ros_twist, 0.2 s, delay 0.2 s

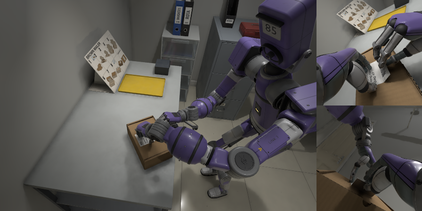R 576 31 115, 82 28 -50, 48 16 86, 7, tips 13 32 125, 24 53 125, 6 54 125, -11 43 56. L 626 56 94, 1 -3 -100, -47 88 -3, 40, tips 15 -19 124, 21 -75 126, 4 -74 125, -12 -75 121. Base. Camera 669 536 805, -13 -69 -71, -99 14 4

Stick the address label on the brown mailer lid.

right_twist: {linear: {x: 0.018, y: -0.173, z: 0.029}, angular: {x: -0.04, y: 0.02, z: 0.09}}
right_gripper: {position: 0.034}
right_thumb: {thumb_x: 0.004, thumb_y: -0.032, thumb_z: -0.004}
right_index: {index_x: -0.001, index_y: 0.014, index_z: 0.000}
right_middle: {middle_x: 0.000, middle_y: 0.018, middle_z: 0.000}
right_ring: {ring_x: 0.005, ring_y: -0.005, ring_z: 0.015}
left_twist: {linear: {x: 0.000, y: 0.000, z: 0.000}, angular: {x: 0.00, y: 0.00, z: 0.00}}
left_gripper: {position: 0.043}
left_thumb: {thumb_x: 0.000, thumb_y: 0.000, thumb_z: 0.000}
left_index: {index_x: 0.000, index_y: 0.000, index_z: 0.000}
left_middle: {middle_x: 0.000, middle_y: 0.000, middle_z: 0.000}
left_ring: {ring_x: 0.000, ring_y: 0.000, ring_z: 0.000}
cmd_vel: {linear: {x: 0.000, y: 0.000}, angular: {z: 0.00}}
